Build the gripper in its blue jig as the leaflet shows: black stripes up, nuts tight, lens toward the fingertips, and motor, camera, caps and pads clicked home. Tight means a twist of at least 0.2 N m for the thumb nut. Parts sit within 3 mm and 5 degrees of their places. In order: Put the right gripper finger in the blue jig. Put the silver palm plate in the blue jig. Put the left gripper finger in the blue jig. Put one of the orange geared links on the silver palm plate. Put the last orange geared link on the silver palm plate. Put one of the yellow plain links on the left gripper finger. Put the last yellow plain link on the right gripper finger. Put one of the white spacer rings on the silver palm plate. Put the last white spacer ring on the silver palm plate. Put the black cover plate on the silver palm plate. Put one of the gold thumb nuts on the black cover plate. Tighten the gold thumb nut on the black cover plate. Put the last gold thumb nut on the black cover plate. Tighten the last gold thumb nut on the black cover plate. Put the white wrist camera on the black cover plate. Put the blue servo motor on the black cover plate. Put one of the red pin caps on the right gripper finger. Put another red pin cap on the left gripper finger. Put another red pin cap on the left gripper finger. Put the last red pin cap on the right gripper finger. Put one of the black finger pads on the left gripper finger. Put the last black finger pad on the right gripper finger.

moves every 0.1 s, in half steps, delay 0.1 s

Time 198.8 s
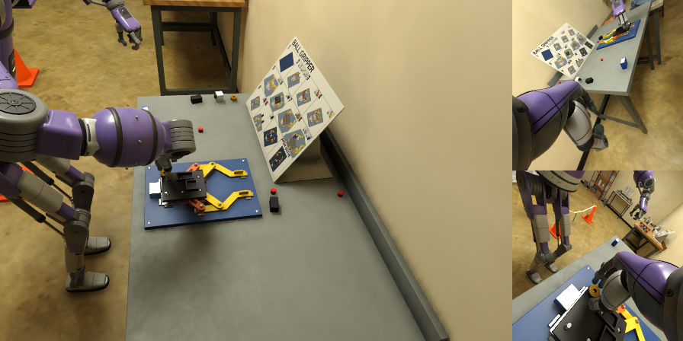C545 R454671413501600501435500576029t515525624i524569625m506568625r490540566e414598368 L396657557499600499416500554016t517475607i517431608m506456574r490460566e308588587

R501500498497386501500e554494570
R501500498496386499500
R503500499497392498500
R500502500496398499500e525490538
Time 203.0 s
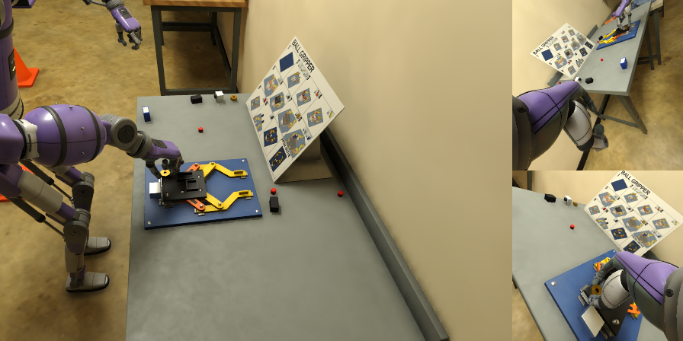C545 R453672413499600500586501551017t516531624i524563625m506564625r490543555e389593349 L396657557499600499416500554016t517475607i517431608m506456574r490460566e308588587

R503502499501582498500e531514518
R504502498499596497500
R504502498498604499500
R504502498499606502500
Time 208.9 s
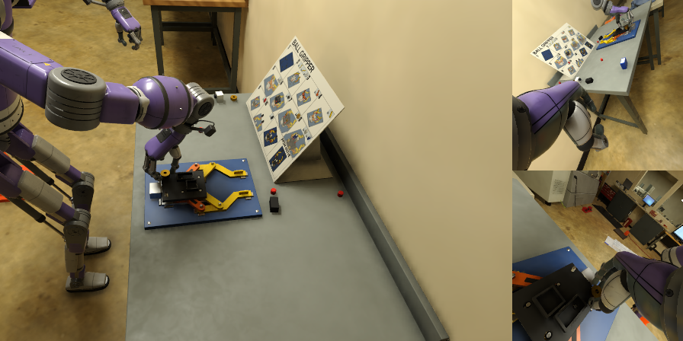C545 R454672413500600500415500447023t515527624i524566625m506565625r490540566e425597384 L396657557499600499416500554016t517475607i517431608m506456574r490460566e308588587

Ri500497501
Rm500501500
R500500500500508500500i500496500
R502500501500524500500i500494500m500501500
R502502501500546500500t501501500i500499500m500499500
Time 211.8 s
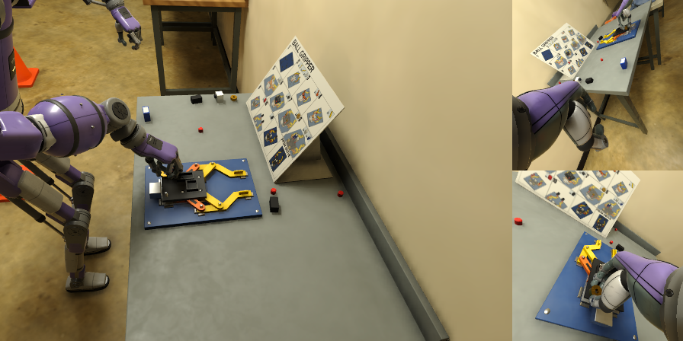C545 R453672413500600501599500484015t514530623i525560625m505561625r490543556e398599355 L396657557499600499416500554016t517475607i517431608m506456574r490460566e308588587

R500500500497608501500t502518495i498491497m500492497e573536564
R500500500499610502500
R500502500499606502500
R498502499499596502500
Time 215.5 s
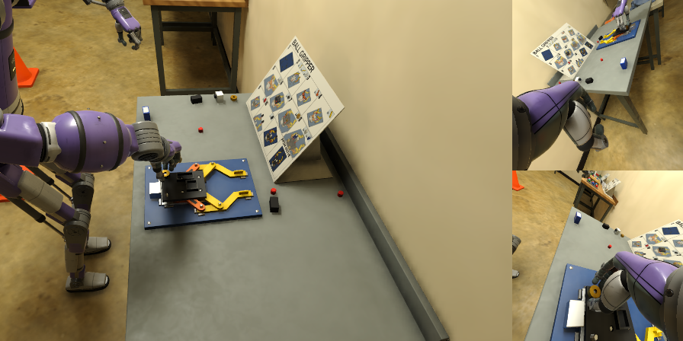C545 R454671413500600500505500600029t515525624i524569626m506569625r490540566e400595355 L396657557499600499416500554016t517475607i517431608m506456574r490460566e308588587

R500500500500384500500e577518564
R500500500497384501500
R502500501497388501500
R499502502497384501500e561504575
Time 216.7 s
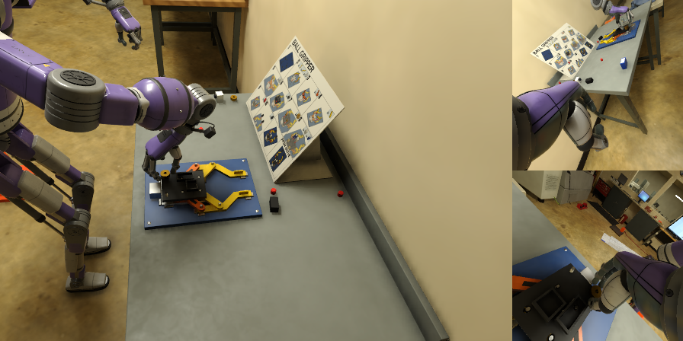C545 R454672413500600500414500449028t515526624i524569626m506569625r490540566e425598384 L396657557499600499416500554016t517475607i517431608m506456574r490460566e308588587

hold
hold
Rt500502500i500496500m500497500
Rt500504500i500494500m500495500
Rt500504500i500494500m500495500
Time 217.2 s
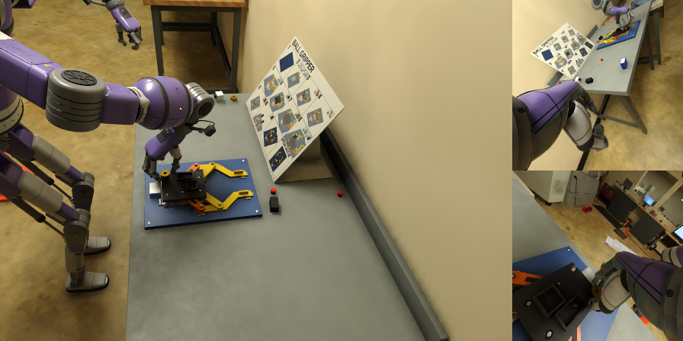C545 R454672413500600500415500447028t515525624i524568626m506569625r490540566e425598384 L396657557499600499416500554016t517475607i517431608m506456574r490460566e308588587

Rt500504500i500494500m500495500
R500500500500502500500t500501500i500498499m500499500
R500500500500516500500t501508498i499495498m500496498r500500499
R500500500500536500500t502516495i499492497m499493497r500500497
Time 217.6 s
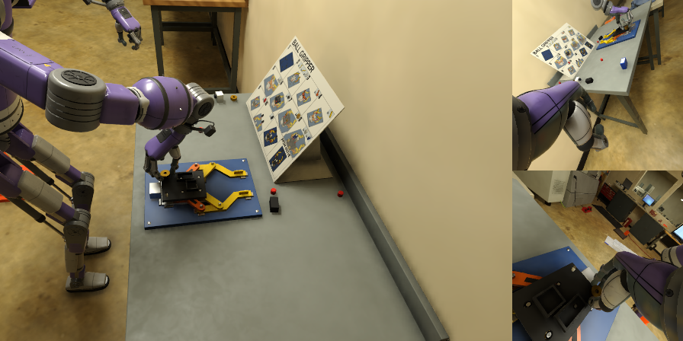C545 R454672413500600500414500449021t515528625i524563626m506564626r490540566e425598384 L396657557499600499416500554016t517475607i517431608m506456574r490460566e308588587

R499500502500562500500t502520494i498490497m499491496e496502492
R499500502501582498500i498490497r500500497
R500498500501598498500t502519494i498489497m500491497r500500497
R498498499502606501500e468504452
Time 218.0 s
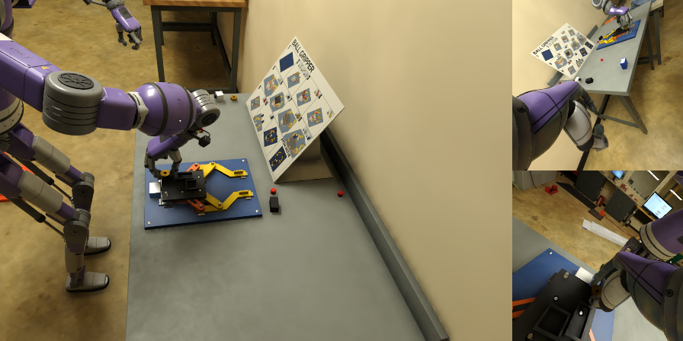C545 R454672414501600499400501498018t515530624i524563625m506563625r490540562e422599379 L396657557499600499416500554016t517475607i517431608m506456574r490460566e308587587

R498500499502612501500r500500497
R500500500501614498500
R500500500501612498500m500491496r500501497e438488427
R500500500501614498500
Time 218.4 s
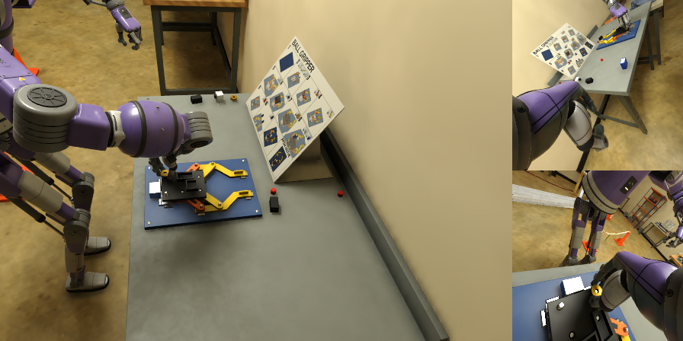C545 R453672413500600499425501566018t515530624i524562626m506563625r490540559e414599369 L396657557499600499416500554016t517475607i517431608m506456574r490460566e308587587

R500500500501614498500
R501500498501610498500r500501499
R501500498503594499500
R501500498501578498500
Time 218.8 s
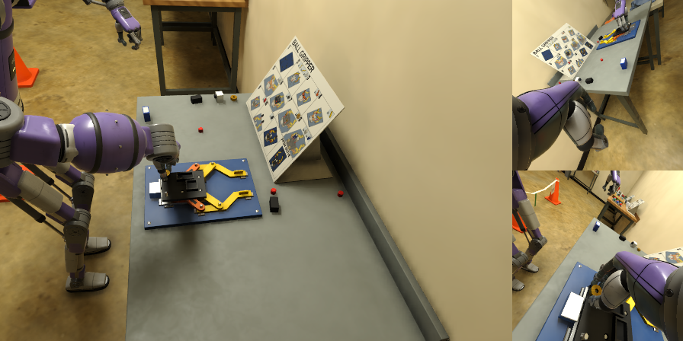C545 R453672413500600499501501600018t515530624i524562626m507563625r490541557e399596355 L396657557499600499416500554016t517475607i517431608m506456574r490460566e308588587

R500500500499570497500i498489496r499501499
R500500500501566498500
R500500500501560498500
R500500500500558500500
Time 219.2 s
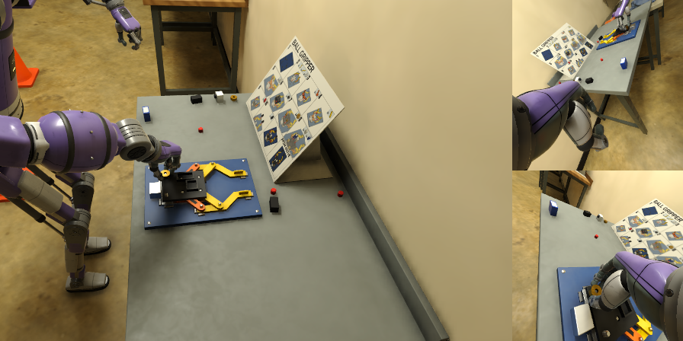C545 R453672413500600499558500581018t515530624i525562626m507563625r489543556e390593349 L396657557499600499416500554016t517475607i517431608m506456574r490460566e308588587

R500500500502556501500
R500500500500562500500
R500500500500568500500
R501500498501570498500e504524505
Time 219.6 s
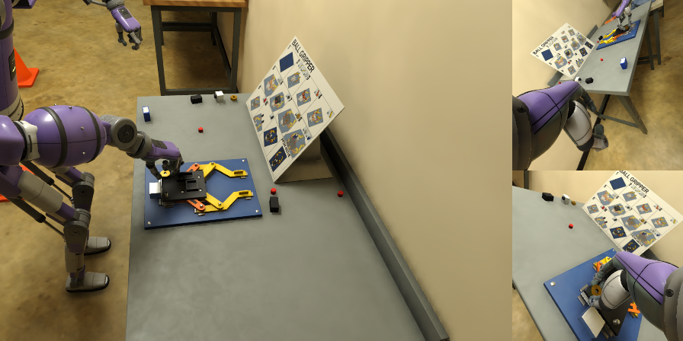C545 R453672413499600500588501548018t515530624i524562625m507563625r489543556e389594349 L396657557499600499416500554016t517475607i517431608m506456574r490460566e308588587

R501500498501566498500
R501500498500558500500
R501498498500540500500
R501498498498518499500
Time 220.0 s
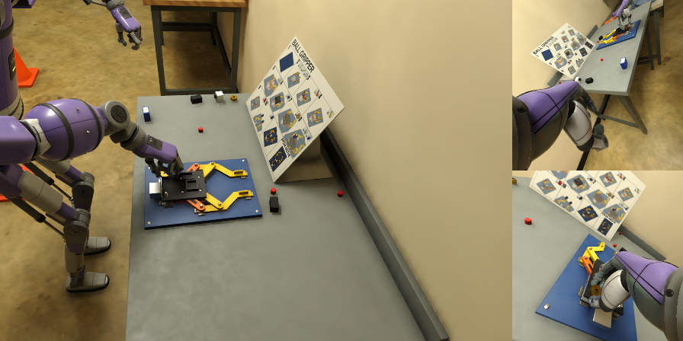C545 R453672413500600501600500504018t515530624i524562625m507563625r489543556e392599351 L396657557499600499416500554016t517475607i517431608m506456574r490460566e308588587

hold
hold
R503502499t502514496i498492498m499494498
R503504499t500504499i499498499m500498499
R501502498t500499500i500501500m500501500
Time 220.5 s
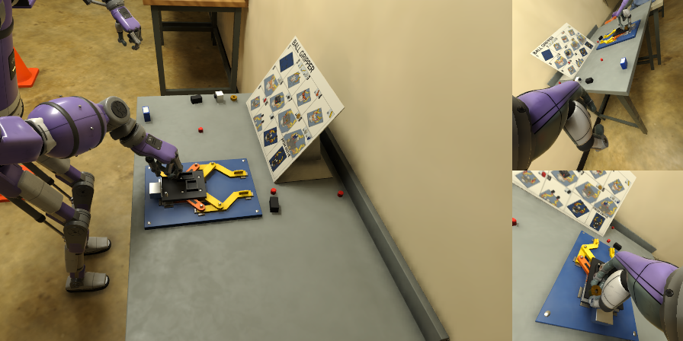C545 R453673413501600500600499499018t515529624i524562625m506563625r489543556e393599351 L396657557499600499416500554016t517475607i517431608m506456574r490460566e308587587

R501500498t500499500i500502500m501502500
R501498498500494500500t500499500i500502500m500502500
R500496500500484500500t500499500i500503500m500503500
R500494500502466501500t500497500i500504500m500504500
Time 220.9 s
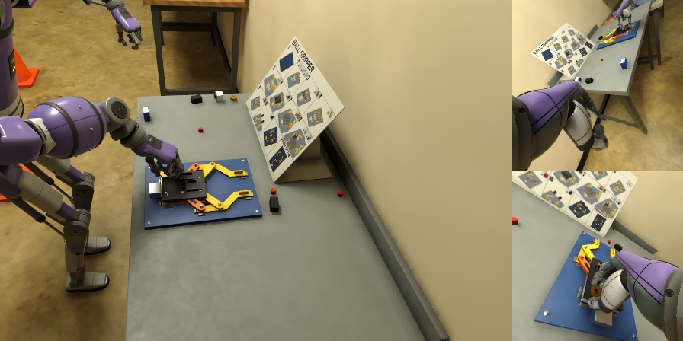C545 R453672413501600500600499503023t515527624i524564625m507565625r489543556e392599351 L396657557499600499416500554016t517475607i517431608m506456574r490460566e308588587

R500494500502446501500i500503500m500503500
R500496500500438500500t500499500i500503500r500499503
R500498500500436500500r500499505
R500500500500436500500r501499505
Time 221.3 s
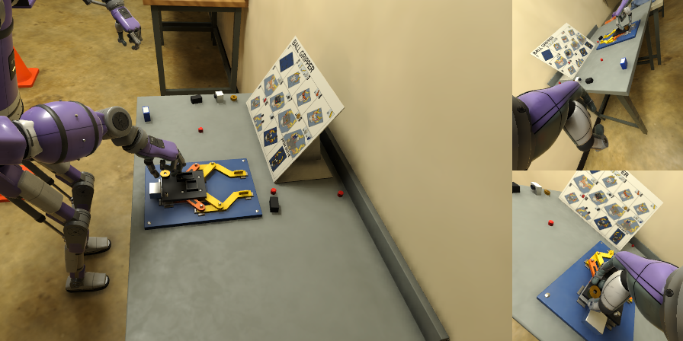C545 R453671413500600500591500542029t515525624i524568625m507568625r489542557e388595349 L396657557499600499416500554016t517475607i517431608m506456574r490460566e308587587

R500500500500438500500i499500500m500501500r501499506
R501500498500438500500
R501500498500438500500r500499504
R500500500500436500500
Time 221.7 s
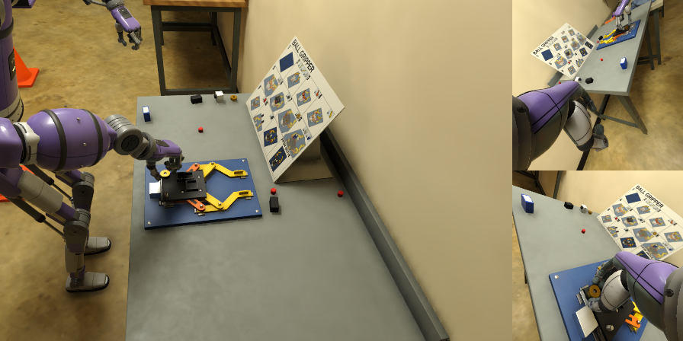C545 R454671413500600499558500582029t515525624i523569625m507569625r490541565e389594349 L396657557499600499416500554016t517475607i517431608m506456574r490460566e308588587

R499500502500428500500
R498500503502420501500
R498500503502412501500
R499500502500400500500e564526545
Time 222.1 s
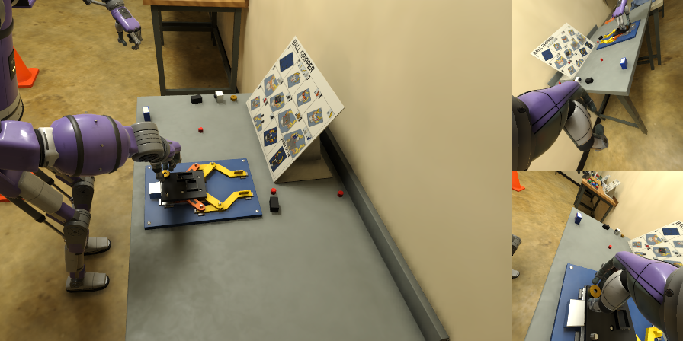C545 R453671413500600500510500600029t515525624i523569625m507569625r490540566e394597352 L396657557499600499416500554016t517475607i517431608m506456574r490460566e308587587

R500500500500402500500
R502502501499410502500
R500506500497426501500
R500508500497450501500
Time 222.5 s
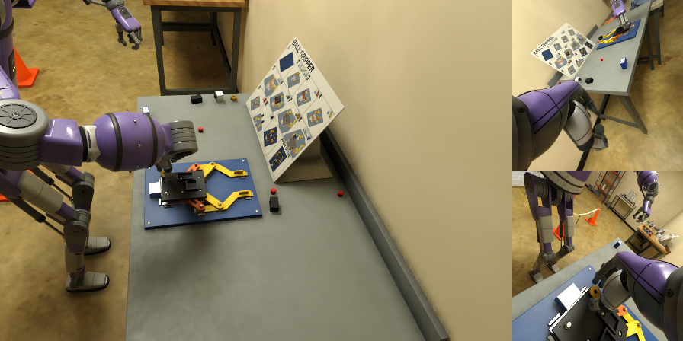C545 R454672413500600501444499583029t515525624i523569625m507569625r490540566e407603362 L396657557499600499416500554016t517475607i517431608m506456574r490460566e308588587

R498506499497472501500
R498502499498488499500
hold
hold
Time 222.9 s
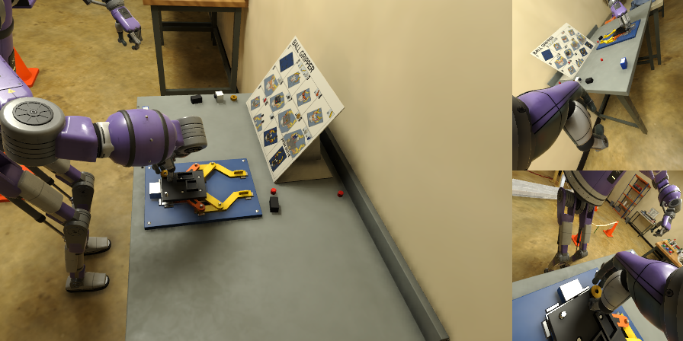C545 R453672413500600501429500571029t515525624i523569625m507569625r490540566e411604367 L396657557499600499416500554016t517475607i517431608m506456574r490460566e308588587

Rt500501500i500499500
Rt500505500i500495500m500495500
Ri500495500m500490500
Rt500505500i500495500m500493500
Rt500499500i500494500m500501500
Rt500505499i500498500m500498499
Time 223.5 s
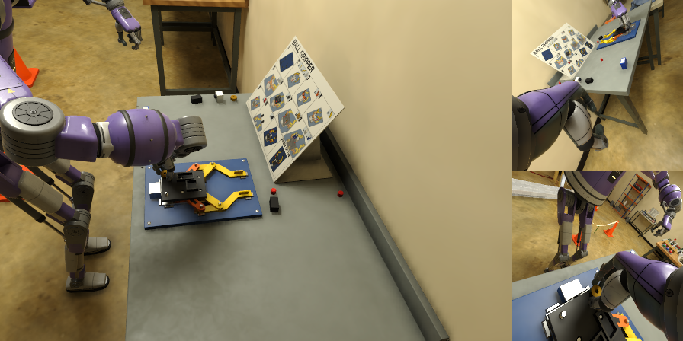C545 R453672413501600500429500571021t515528625i524564626m507564626r490540566e411604367 L396657557499600499416500554016t517475607i517431608m506456574r490460566e308588587

R501500498t501514496i499495498m499493497r500500498
Rt501517495i499494497m499491497r500500497
hold
Ri499492498m500491497r500500497
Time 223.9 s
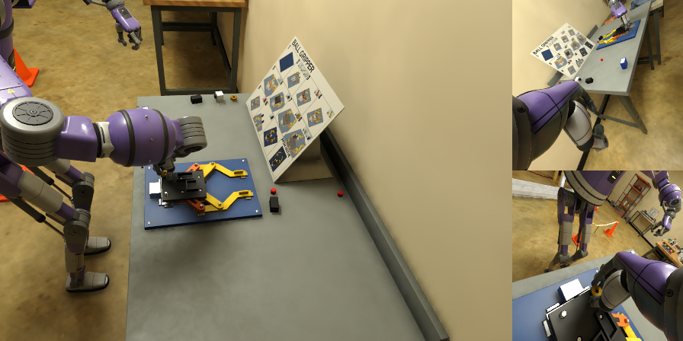C545 R453672413500600500429500571018t515530624i524563625m506564625r490540563e411604367 L396657557499600499416500554016t517475607i517431608m506456574r490460566e308588587

Rr500500497
R500500500499510502500
R502500501499526502500r500500497
R502500501500548500500e474486470
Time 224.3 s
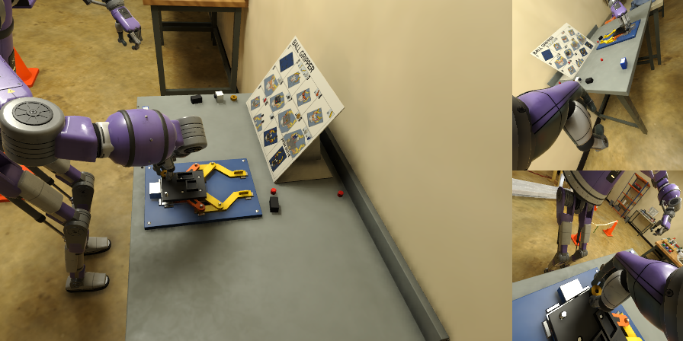C545 R453672413500600500432500573018t515530624i524563626m506563625r490540560e411604367 L396657557499600499416500554016t517475607i517431608m506456574r490460566e308588587

R500500500501570498500
R501500498501588498500t502516495r500501498
R501500498500600500500t502518495i498491497m499490496
R501500498500598500500t502520494i498490497m499489496
